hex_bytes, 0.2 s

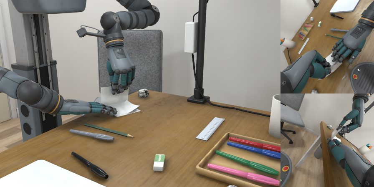R -174 385 844, 24 96 16, 78 -29 56, 29, tips 55 104 74, 27 143 96, 4 153 102, -18 145 98, -40 123 85. L -86 281 928, -12 98 18, -48 -22 85, 0, tips 14 -39 125, 22 -50 126, 4 -49 126, -13 -47 122, -28 -49 109. Camera 1085, 0 30 95, 100 2 0

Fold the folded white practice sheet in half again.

800800800800800800D96800800800800800800800800800800800800800800800800800800800800800FFF800800800800800800800800800800800800800800800
